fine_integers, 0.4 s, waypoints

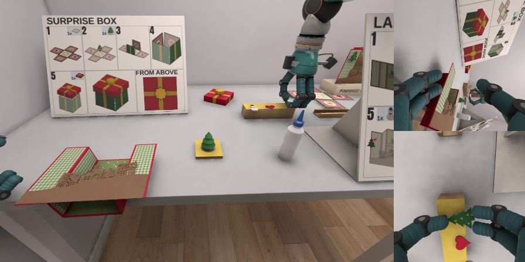R 494 -471 46, 0 0 -100, -93 38 0, 28, tips 0 -22 129, 12 23 131, -12 24 131. L 476 166 76, 60 -76 -24, 14 -20 97, 48, tips 0 33 146, 12 -32 147, -12 -32 147. Base. Head -24 34. Camera 189 -36 257, 76 -34 -56, -41 -91 0
49410,-47132,4637,-17544,26046,64,2820,0,-2206,12947,1151,2292,13072,-1152,2356,13061,47644,16561,7633,17445,5943,4754,4792,0,3302,14569,1151,-3210,14705,-1152,-3189,14706,0,0,0,-4190,5949

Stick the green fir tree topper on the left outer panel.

49365,-47152,6487,-17552,26057,74,1329,0,-1980,12843,1151,1999,12976,-1152,2152,12983,47646,16561,7618,17447,5946,4751,4802,0,3343,14565,1152,-3220,14698,-1152,-3134,14701,-20,6,1,-4186,5949
